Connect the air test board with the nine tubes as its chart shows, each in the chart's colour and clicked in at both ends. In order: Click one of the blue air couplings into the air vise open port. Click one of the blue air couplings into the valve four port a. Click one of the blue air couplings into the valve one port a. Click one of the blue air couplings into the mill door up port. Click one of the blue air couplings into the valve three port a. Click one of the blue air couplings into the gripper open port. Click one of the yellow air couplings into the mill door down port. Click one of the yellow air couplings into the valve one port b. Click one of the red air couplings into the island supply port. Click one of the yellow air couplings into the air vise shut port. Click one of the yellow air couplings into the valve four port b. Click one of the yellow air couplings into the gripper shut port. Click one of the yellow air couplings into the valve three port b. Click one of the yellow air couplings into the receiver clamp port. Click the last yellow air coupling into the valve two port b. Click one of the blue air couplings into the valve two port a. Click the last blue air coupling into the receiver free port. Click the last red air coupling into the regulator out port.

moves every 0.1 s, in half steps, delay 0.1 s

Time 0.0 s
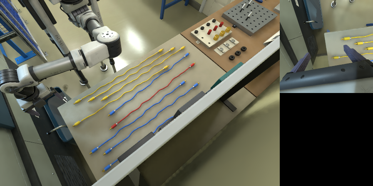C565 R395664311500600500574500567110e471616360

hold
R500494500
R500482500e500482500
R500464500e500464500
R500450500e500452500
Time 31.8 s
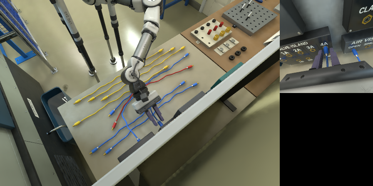C565 R521656289551549430419501441023e517611415

R467442533505524503500e515444552
R471446517507532505500
R473464496507536505500
R465492480507538505500
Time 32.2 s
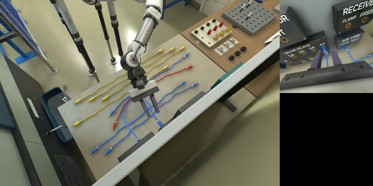C565 R515646294537553424410500457029e520602424

R454516475508538503500
R446532472508538503500
R443536473506538502500e490496476
R443538473507538500500
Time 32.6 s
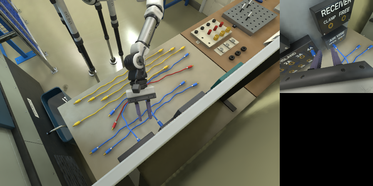C565 R505650289514558420402500482029e519601423

R443536473509538501500
R446536472509538501500
R445538474507538500500
R444540476508538499500
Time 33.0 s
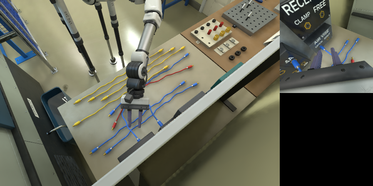C565 R494657284493562422400500509029e516600417

R444540476508538499500
R445538474507540497500
R447538475507538497500
R448538476507538497500
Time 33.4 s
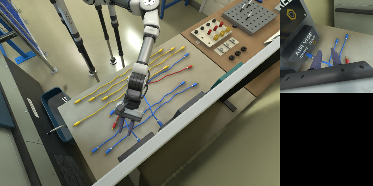C565 R483665278473566430407500536029e514612409

R447538475505538496500
R448546473505534496500
R453554472505526496500
R467552477502514497500
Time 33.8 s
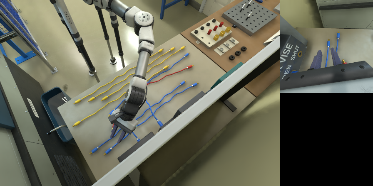C565 R472674273459570442418499557029e506624398

R483542483501506498500
R494524491
R498508496
hold
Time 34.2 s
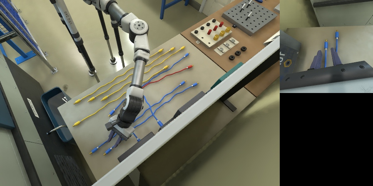C565 R468681270456571445421499561029e500630392

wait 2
R490508486500496500500
R479516474500492500500
R473524469500492500500
R476528471498492499500
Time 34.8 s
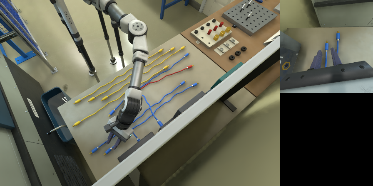C565 R467683267458571443419499559029e498630390

R482530477
R489526485
R496516492
hold
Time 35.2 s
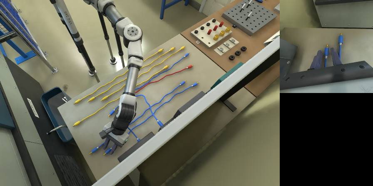C565 R463689263460571442417500556029e493633386

R500500500
R502500501500498500470
hold
R501500498500500500500
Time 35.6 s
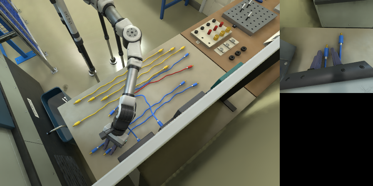C565 R463689263460571441417500556029e492633386

hold
hold
hold
hold
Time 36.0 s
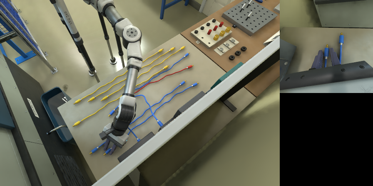C565 R463689262460571441417500556017e492634386

hold
hold
hold
R497482515
R497462532
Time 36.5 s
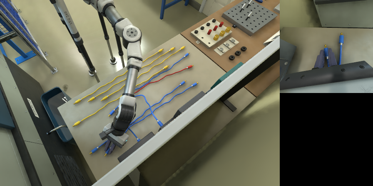C565 R463689263460571441417500556013e492633386

R498442555
R497432574
R498432591502498501500
R498440601502496501500
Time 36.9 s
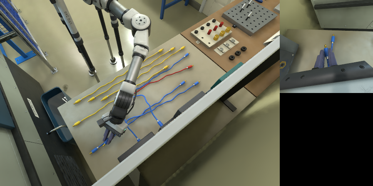C565 R462677275461571441417501555013e503625395

R498458608502494501500
R497474613502492501500
R497484617502492501500
R496486621500492500500
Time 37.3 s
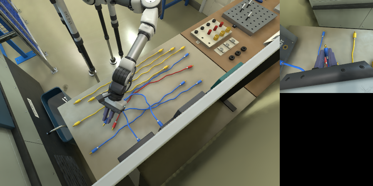C565 R462669297464571439414500551013e516611412

R496486621500490500500
R498484618502490501500
R505484616502488501500
R515484611502486501500
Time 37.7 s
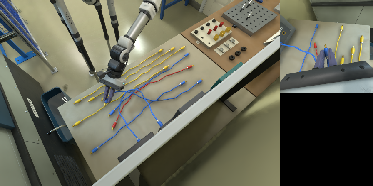C565 R461666321468570437411500545013e522598431

R547482586500476500500
R578482552500466500500
R602482510500462500500
R612484483503460500500e501496527
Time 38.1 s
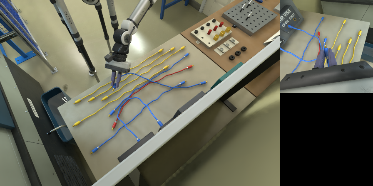C565 R473663337481570432404500527013e524594451

R620486471501460498500e499494512
R623486471500458500500e499498504
R624486472498458499500e500500500
R623484474500458500500e500502493
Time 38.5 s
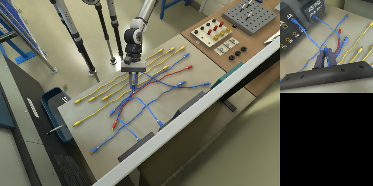C565 R497660331500571429400499499013e524593455

R622486473501460498500e501506484
R620486474501460498500e500504478
R620484474498460499500e499502473
R620484474498460499500
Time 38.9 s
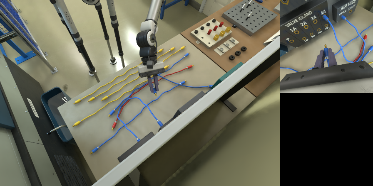C565 R522657326521571433404500471013e524594452

R612490468500460500500
R600498465500462500500
R570504463501470498500
R543508466500480497500
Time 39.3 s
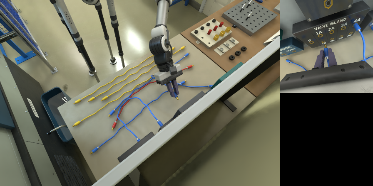C565 R544655319537571441416499446013e524596444

R525508471500490497500
R518508478500496500500
R509504487
R503500495
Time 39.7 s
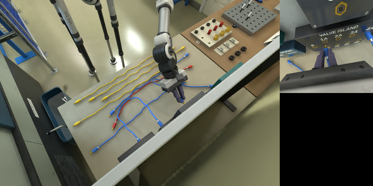C565 R549657314542571444420500440013e523598436

hold
hold
hold
R502502497
R505502493
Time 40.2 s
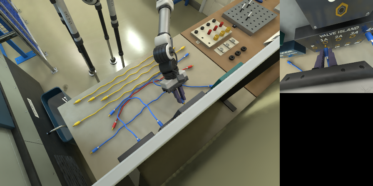C565 R549657313542571443420500440013e523599435

R506502492
R504502491
R504502491
R506500492
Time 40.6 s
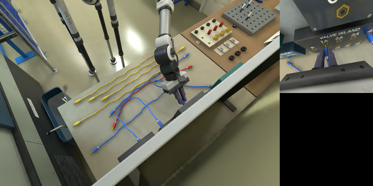C565 R550657312542571443420500440013e523599434

R508500491
R506500492
R506500492
R507500490
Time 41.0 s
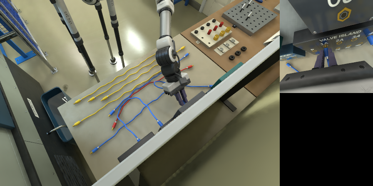C565 R551657310542571444420500441013e522600432

R508498489
R508498489
R509498487
R510498485497500498500
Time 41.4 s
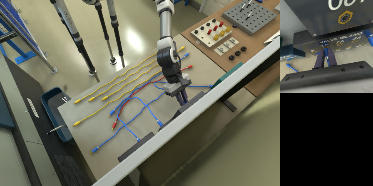C565 R552657309541572444420500440013e522601431

R513498482
R513498482
hold
hold
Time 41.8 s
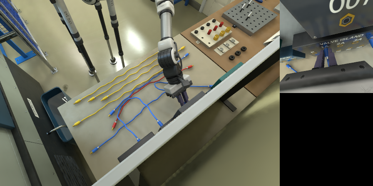C565 R553657308541572444420500440013e522601429

R507498490
R505498493
R502498497
R500498500
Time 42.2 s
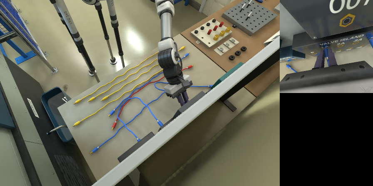C565 R553658308542572444420500440013e522601430

hold
hold
R499498502e499492502
R498498503
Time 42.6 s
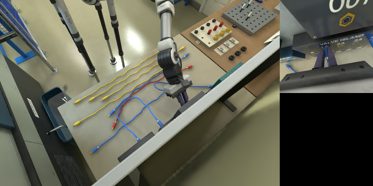C565 R553658308542571444420500440013e522601430

hold
hold
R500498500
hold
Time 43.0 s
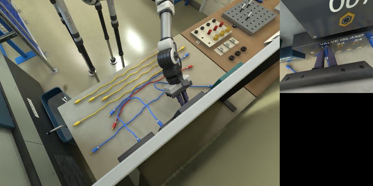C565 R553658308542571443420500440013e522600430

hold
hold
R499498502500500500514
R499498502500500500510
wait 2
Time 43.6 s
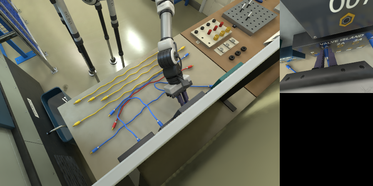C565 R553658308542571443420500440014e522600430

hold
hold
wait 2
R490484515500498500500
R483468532500496500509
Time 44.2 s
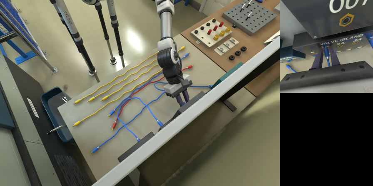C565 R553657308542571443420500440023e522600430

R502462557499490502500
R531474578498482503500
R564494586497478505500
R582510582497476505500
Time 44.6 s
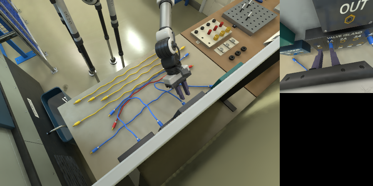C565 R553651319545571446424499435029e523595440

R590520577495474504500e507508549
R590524577495474504500
R589530579495472504500
R586538579495472504500
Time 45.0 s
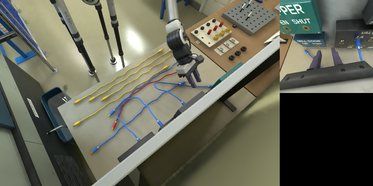C565 R571654335552571452437494423032e525596451

R579554572495474504500
R576568563496474502500
R567584544496478502500
R557586527497482500500e506552487
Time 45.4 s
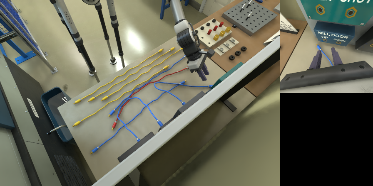C565 R588665350559571460453490412032e526604457

R539572510497488500500e504540481
R524550497e502530480
R510526492e501518484
R502510497e501510496
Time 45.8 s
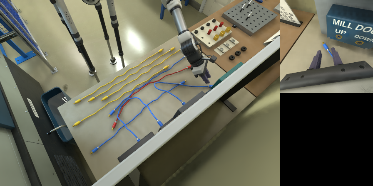C565 R597679353562570464461487409032e527613454

hold
hold
R511506495500494500500
R521514490500486500500
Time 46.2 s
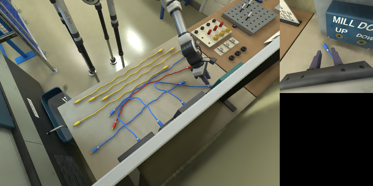C565 R597681353562570464461488409032e527614454

R529524486500480500500
R532528486500480500500
R528530488500486500500
R517532493
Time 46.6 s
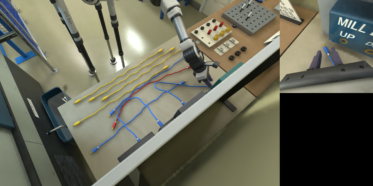C565 R602685350565570472472487405032e527618445

R509520497
R503508500
hold
hold
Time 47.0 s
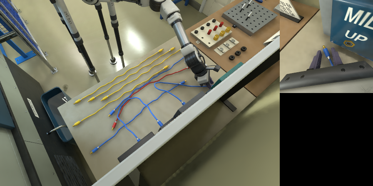C565 R605689349566570473475488404032e526622442

R500502500500500500467
R500504500
R500504500
hold
hold
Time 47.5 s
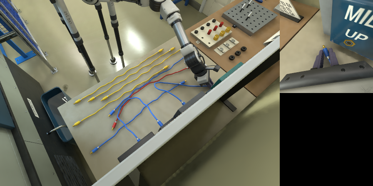C565 R605689349566570473474487404014e526622442

hold
hold
hold
R494494505503506500500
R485486511503514500500
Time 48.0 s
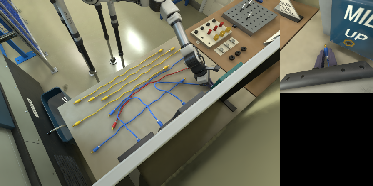C565 R605689349566570473474488404013e526622442

R477472518504522498500
R470462523504528498500
R463456528506534499500
R462454530506536499500e498448569
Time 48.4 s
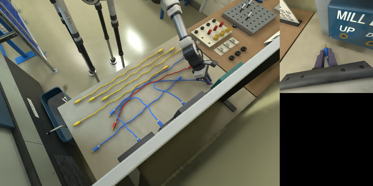C565 R599683353562570465459491409013e527617451

R462452523507536497500
R462452513505536496500
R466454496505536496500
R474460484504534498500
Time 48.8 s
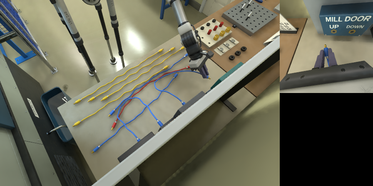C565 R592674357553570453437496423013e526607463

R495482469504534498500
R515504461502530497500
R523512460502520497500
R520506465501510498500
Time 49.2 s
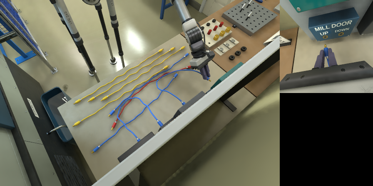C565 R591671351543571444421499438013e526606463

R511500481
R505500493
hold
hold
R500500500
